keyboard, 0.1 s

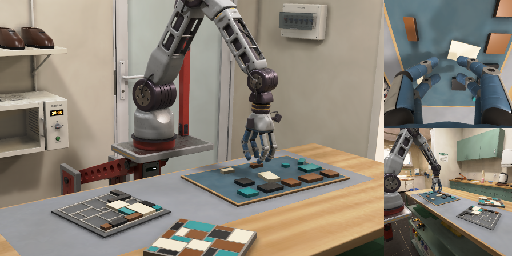R 227 494 1679, 0 100 0, 60 0 -80, 31, tips 18 -24 146, 18 23 147, -18 23 147, -18 -23 146. Camera 570, 1 23 97, 100 -2 0

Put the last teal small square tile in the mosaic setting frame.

> d16 w15 x1
